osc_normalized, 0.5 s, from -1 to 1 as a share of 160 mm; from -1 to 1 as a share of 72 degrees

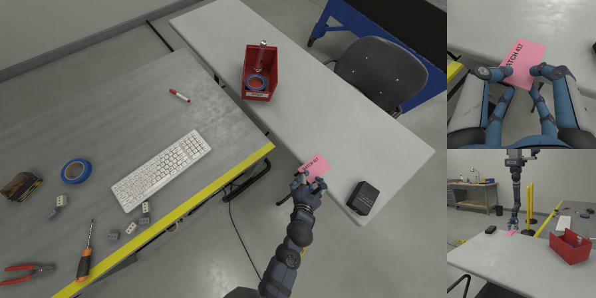R 154 -395 755, 32 -82 -47, -78 6 -62, 45, tips 0 -31 147, 30 0 146, 0 31 147, -31 0 146. Base. Camera 247 -33 1418, 31 -22 -93, -58 -81 0

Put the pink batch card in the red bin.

[0.016, -0.042, -0.005, 0.000, 0.000, 0.000, 0.44, 0.000, 0.020, -0.003, -0.008, 0.000, -0.001, 0.000, -0.013, 0.004, 0.000, 0.000, 0.000, 0.000, 0.000, 0.000]
